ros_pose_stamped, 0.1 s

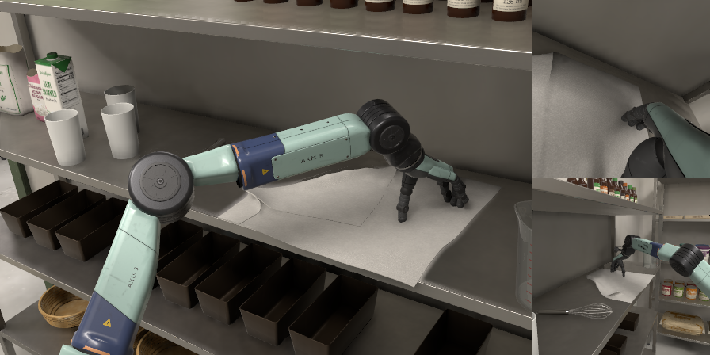R 681 309 14, 2 0 -100, 95 30 2, 96, tips 15 -9 123, 21 105 124, 4 106 125, -13 107 121, -28 104 103. Camera 245 -662 640, 12 88 -46, 98 -17 -8
pose: {position: {x: 0.6808, y: 0.3095, z: 0.0136}, orientation: {x: 0.593, y: 0.805, z: 0.007, w: 0.008}}
gripper: {position: 0.0960}
thumb: {thumb_x: 0.0153, thumb_y: -0.0093, thumb_z: 0.1227}
index: {index_x: 0.0209, index_y: 0.1055, index_z: 0.1241}
middle: {middle_x: 0.0041, middle_y: 0.1065, middle_z: 0.1253}
ring: {ring_x: -0.0127, ring_y: 0.1070, ring_z: 0.1214}
little: {little_x: -0.0279, little_y: 0.1037, little_z: 0.1026}

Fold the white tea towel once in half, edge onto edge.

pose: {position: {x: 0.6804, y: 0.3091, z: 0.0063}, orientation: {x: 0.594, y: 0.804, z: 0.000, w: 0.001}}
thumb: {thumb_x: 0.0154, thumb_y: -0.0079, thumb_z: 0.1232}
index: {index_x: 0.0208, index_y: 0.1059, index_z: 0.1247}
middle: {middle_x: 0.0038, middle_y: 0.1037, middle_z: 0.1268}
ring: {ring_x: -0.0127, ring_y: 0.1068, ring_z: 0.1213}
little: {little_x: -0.0280, little_y: 0.1048, little_z: 0.1023}
